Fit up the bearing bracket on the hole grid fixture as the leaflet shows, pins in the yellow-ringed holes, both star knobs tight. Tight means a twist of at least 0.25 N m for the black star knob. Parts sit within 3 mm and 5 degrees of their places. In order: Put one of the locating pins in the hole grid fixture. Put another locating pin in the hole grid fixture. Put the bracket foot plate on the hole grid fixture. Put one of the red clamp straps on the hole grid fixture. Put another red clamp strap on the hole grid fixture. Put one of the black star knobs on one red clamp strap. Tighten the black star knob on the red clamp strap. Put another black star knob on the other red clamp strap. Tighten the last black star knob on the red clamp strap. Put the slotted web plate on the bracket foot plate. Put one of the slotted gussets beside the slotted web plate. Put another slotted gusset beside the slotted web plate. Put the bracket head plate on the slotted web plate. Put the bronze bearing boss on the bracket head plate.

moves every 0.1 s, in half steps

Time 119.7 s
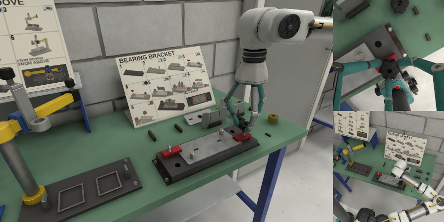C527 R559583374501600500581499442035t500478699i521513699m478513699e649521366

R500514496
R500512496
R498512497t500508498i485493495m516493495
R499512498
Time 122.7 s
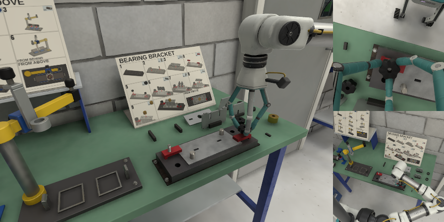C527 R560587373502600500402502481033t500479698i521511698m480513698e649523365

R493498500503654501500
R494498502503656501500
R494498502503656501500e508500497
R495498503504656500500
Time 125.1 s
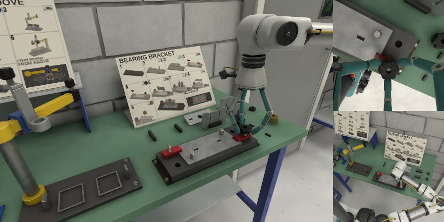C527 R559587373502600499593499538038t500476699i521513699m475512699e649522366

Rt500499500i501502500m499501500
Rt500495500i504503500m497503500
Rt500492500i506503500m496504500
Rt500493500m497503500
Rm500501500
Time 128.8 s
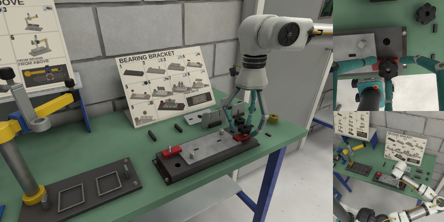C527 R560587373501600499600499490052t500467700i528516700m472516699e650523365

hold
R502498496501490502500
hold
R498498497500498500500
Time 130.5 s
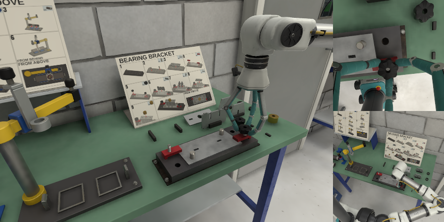C527 R560587373500600500596500472033t500477698i519511698m481512698e651523365

R501494497500648500500e508498497
R501496497500650500500
R501496497502650499500t500523492i472484488m528481487
R501496497502652499500m529481487
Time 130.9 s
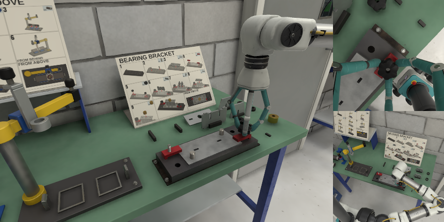C527 R560587373500600500549500413033t500477698i518511698m480512699e651523365

R499496498503652501500t500526491i468481486m533478485e502498499
R500496500501652502500t500530490i465479483m537476482
R500494500501652502500
R500494500500652500500
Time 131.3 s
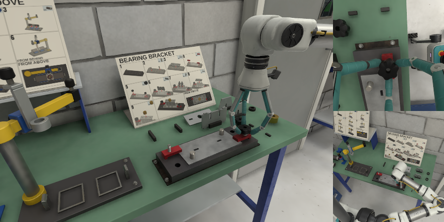C527 R560587373500600500472500404033t500477698i518512698m480513699e651523365

R500494500500652500500t500528489i464478482
R500494500500652500500e502498499
R500494500500650500500
R500494500502650499500
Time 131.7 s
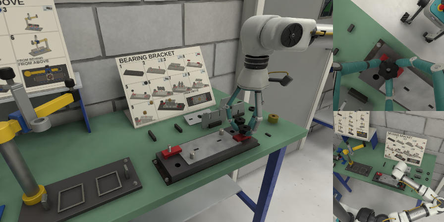C527 R560587373500600500412500452033t500478698i519512698m480513699e651523365

R500494500502652499500
R500494500502652499500t500528490m536474482e506498498
R502494499503652501500
R502494499501652502500
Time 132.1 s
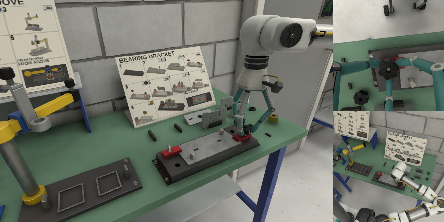C527 R560587373500600500404500528033t500478698i519512698m481513699e651523365

R503496501500652500500
R503496501500652500500e503498498
R503496501500652500500
R502494499500652500500i462479482m534474482
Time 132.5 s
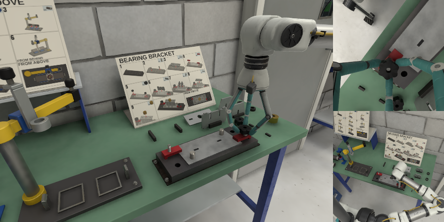C527 R560587373500600500453500588033t500477698i520511698m481513698e651523365

R502494499500652500500
R502494499500650500500
R503494498500650500500e502498499
R503494498500650500500
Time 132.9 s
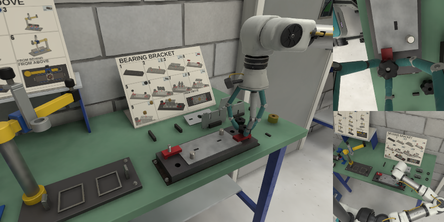C527 R560587373500600500529500596033t500477698i519511698m481512698e651524365

R503494498500652500500
R503494498500648500500
R501494497500612500500
R501494497500568500500
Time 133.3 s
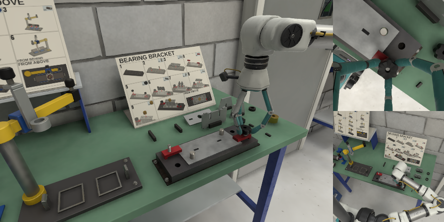C527 R560587373500600500587500550033t500476698i519511698m480511698e651524365

R501494497500532500500
hold
hold
hold
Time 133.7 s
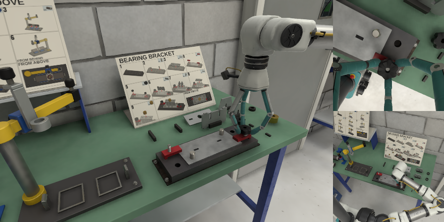C527 R560587373500600500593500537033t500476698i518511698m480511698e651524365

hold
Rt500524493i470484487m529480487
Rt500509498i488494496m511492496
Rt500499500i501500500m499500500
Ri501501500m499501500
R500496496t500499500i501501500m499501500
Rt500499500i501501500m499501500
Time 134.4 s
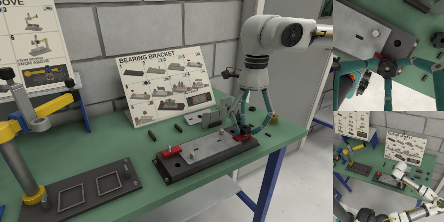C527 R560587373500600500593500537038t500473699i520512699m478512699e651524365

Rt500496500i505503500m495503500
Rt500494500i506504500m495503500
Rt500496500m496503500
Ri503501501
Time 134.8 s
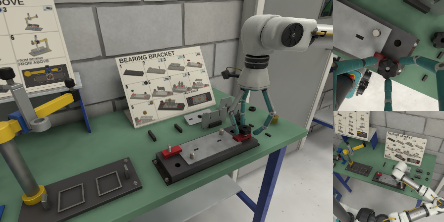C527 R560587373500600500593500537050t500467699i526516699m473515699e651524365

R499498498500494500500t500500501
R499498498500458500500i501500501e503494498
R499498498502414499500
R498496497502374499500
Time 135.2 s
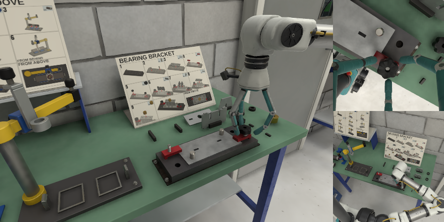C527 R560587373500600500586500552052t500467700i528516700m472516699e651524365

R500496496502354499500
R500498496500346500500e503498498
R501498497499342498500
R499498498499342498500m500500501
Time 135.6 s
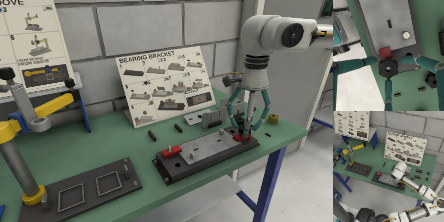C527 R560587373500600500535500594052t500467700i528516700m472516699e651523365

R499496498500342500500
R499496498500342500500e508498497
R501498497500342500500
R501498497502340499500
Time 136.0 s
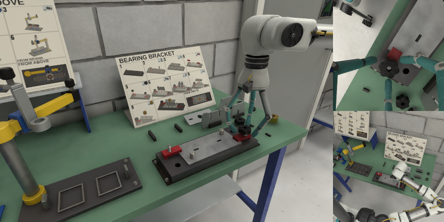C527 R560587373500600500455500589052t500467700i528516700m472516700e651523365

R498498497502340499500
R498498497502340499500e502498499
R498496497500342500500
R499496498499342498500
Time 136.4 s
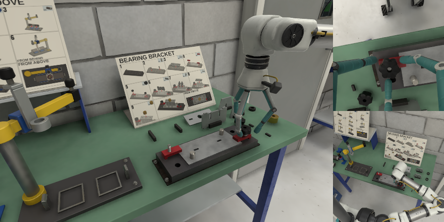C527 R560587373500600501401500516052t500467700i528516700m472516700e651523365

R499496498499342498500
R499498498502340499500e503498498
R498498497502340499500
R501498497502340499500
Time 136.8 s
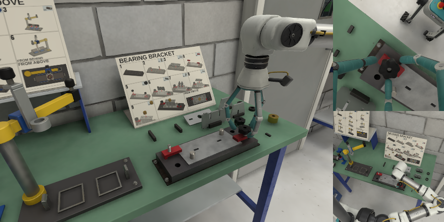C527 R560587373500600501422500438052t500467700i528516700m472516700e651523365

R501498497500342500500
R501498497500342500500e505498497
R499498498500342500500
R498496497502340499500
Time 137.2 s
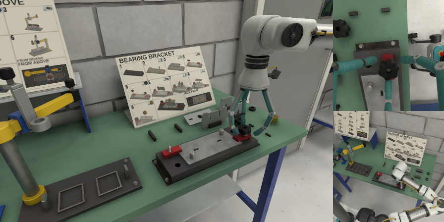C527 R560587373499600500493500400052t500467700i528516700m472516700e651523365

R498498497502340499500
R498498497502340499500
R498498497500342500500e502496499
R501496497500342500500
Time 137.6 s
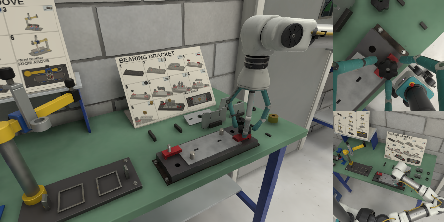C527 R560587373500600500569501428052t500467700i528516700m472516700e651523365

R501496497500346500500
R500496496500372500500
R496494493499406498500
R496494493499444498500
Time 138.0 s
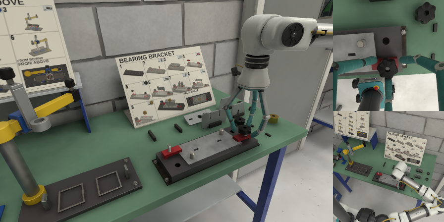C527 R560587373500600500600500490052t500467700i528516700m472516700e651523365

hold
hold
hold
hold
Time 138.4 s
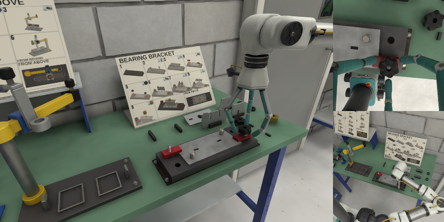C527 R560587373500600499600500502052t500467700i528516700m472516700e650523365

hold
Rt500503500i497499500m503499500
Rt500508500i493496500m508496500
Rt500512500i489494500m510494500
Rt500508498i490494497m510494497
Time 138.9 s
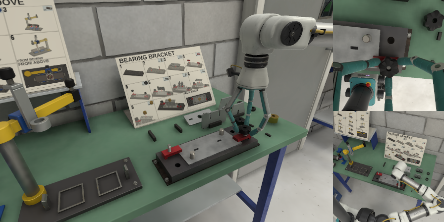C527 R560586373500600499600500502036t500475700i522513700m480512700e650523365

Rt500518494i477487491m522487491
Rt500523492i471483488m527484488
R500496496502506499500i471483488m527485489
R500496496502540499500
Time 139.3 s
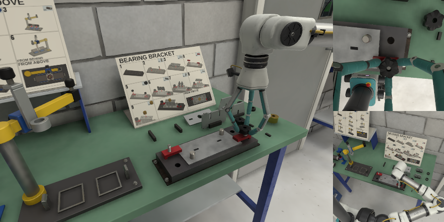C527 R560587373500600499600500502033t500477699i520512699m481511699e650523365

R500496496503582501500e503496498
R501496497501618502500
R501496497501638502500
R501496497500646500500
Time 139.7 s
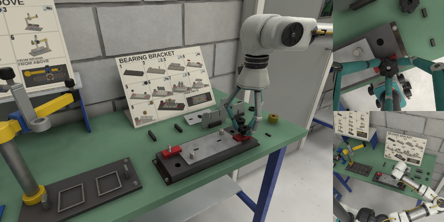C527 R560587373500600500584500446033t500477699i521511699m482511699e650522365

R501496497500650500500t500525491i467482486m530482487e503498498
R501496497500652500500t500529489i463480483m533480484
R501496497500652500500t500532487i460478480m537478481
R501496497500652500500t500531488
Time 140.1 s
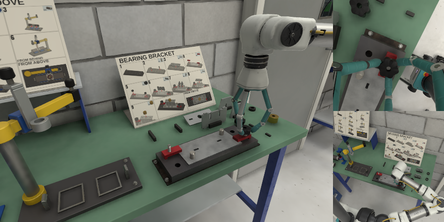C527 R559587373500600500521500402033t500477698i520511699m481511699e650522365

R501496494500652500500
R501496494502650499500e506498498
R501496494502650499500
R500496496502650499500
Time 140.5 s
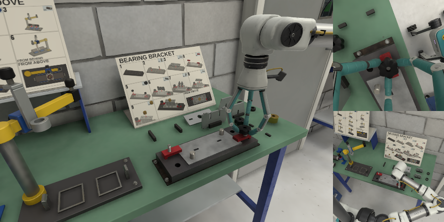C527 R560587373500600501446501416032t500477698i519512699m481511699e650523365

R500496496500652500500
R500496496500652500500e506500498
R501496494500652500500
R498496494500652500500
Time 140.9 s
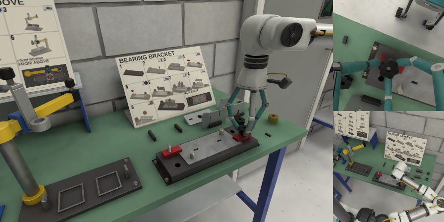C527 R560587373500600501402500480032t500477698i520512699m481511699e650523365

R498496494500650500500
R498496494500650500500i462476481m539478481e502498499
R498496494500650500500
R498496494500652500500
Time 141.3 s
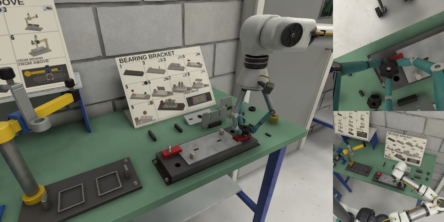C527 R560587373500600501416500555032t500478698i520512699m481511699e650523365

R498496494500652500500
R498496494500652500500
R497496495500650500500e506498498
R497496495500650500500
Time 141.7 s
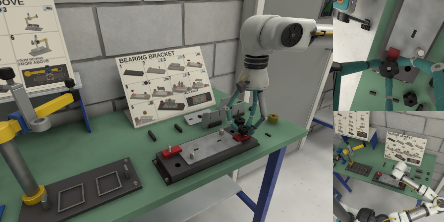C527 R560587373501600500480500598032t500478698i520512699m481512699e650523365

R497496495500650500500
R497496495500652500500
R498496497501652502500
R498496497501652502500e503498498
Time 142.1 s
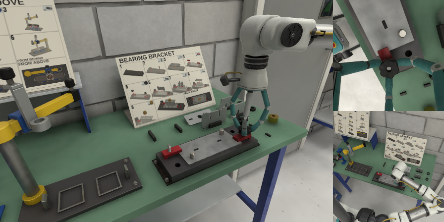C527 R560587373501600500556500583032t500478698i521512699m482512699e650523365

R498496497501646502500
R498496497500612500500t500523493i468481486m530481486
Rt500520494i471483488m526483488
Rm526483489
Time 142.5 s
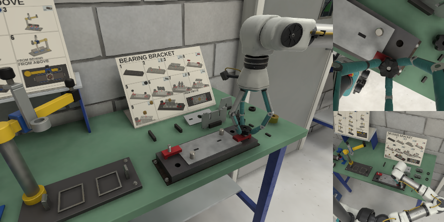C527 R560587373500600500591500541033t500477698i521512699m481512699e650523365

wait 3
Rt500516495i476486491m521486491
Rt500506498i491495497m508495497
Rt500499500i501500500m499500500
Rt500499500i501500500m499500500
Rt500498500i501501500m499500500
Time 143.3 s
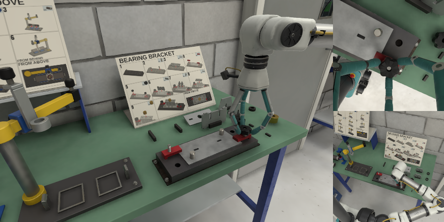C527 R560587373500600500592500538038t500475698i523513699m479513699e650523365

Rt500498500i501501500m499501500
Rt500495500i504502500m495503500
Rt500495501i504502500m493503500
Rt500496501
Rt500498501i502501500
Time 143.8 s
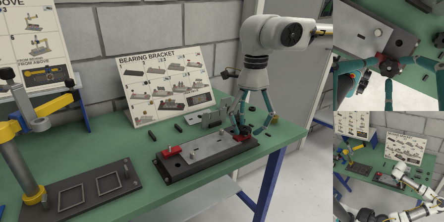C527 R560587373500600500592500538050t500469699i527515699m473516699e650523365

R501498497500496500500
R501498497500460500500t500499500
R501496497500416500500
R498496497500378500500
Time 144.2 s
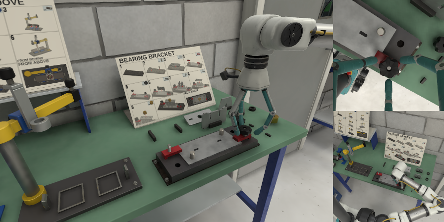C527 R560587373500600500589500546052t500468699i528516699m472516699e650523365

R498496497500360500500e503496498
R498498497500352500500
R499498498500348500500
R499498498500346500500
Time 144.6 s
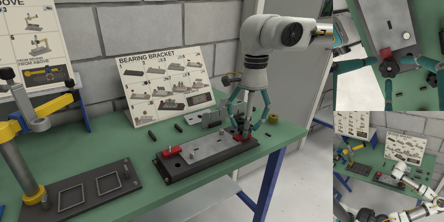C527 R560587373500600500528500596052t500468699i528516699m472516699e650523365

R499498498500346500500
R499498498500346500500e508498497
R501496497500346500500
R501496497500346500500
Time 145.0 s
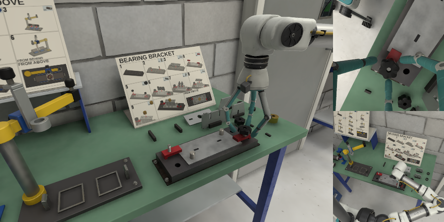C527 R560587373500600500450500587052t500468699i528516699m472516699e650523365

R499498498500346500500
R498498497500346500500
R498498497500346500500e502498499
R498496497502346499500
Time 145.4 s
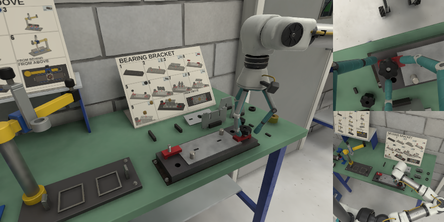C527 R560587373500600500403500524052t500468699i528516699m472516699e650523365

R499498498502346499500
R501498497502346499500
R501498497499346498500e502498499
R499498498499346498500
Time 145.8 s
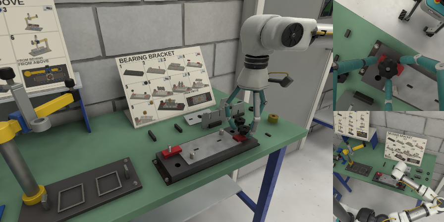C527 R560587373500600501416500446052t500468699i528516699m472516699e650523365

R499498498499346498500
R498498497500346500500
R500498496500346500500e508498497
R500498496500346500500
